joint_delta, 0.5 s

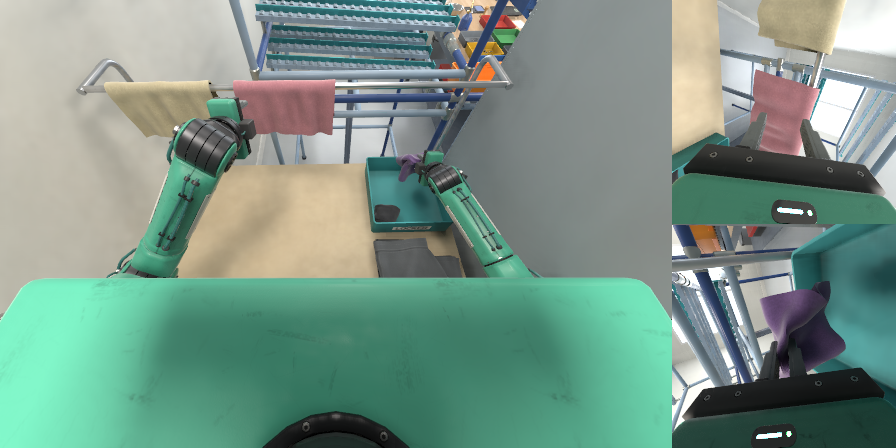R joints 16 30 -23 93 6 -40 123, 715 -309 211, 88 2 -48, -48 -1 -88, 13. L joints 26 29 -26 134 3 -87 -52, 593 221 474, 91 1 -41, 41 1 91, 50. Torso joints 859. Base. Head 0 62. Camera 118 6 830, 47 0 -88, 0 -100 0

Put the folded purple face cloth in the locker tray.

R469413604500524490354496 L498502502501501502500500 T501 B500500500 E500500
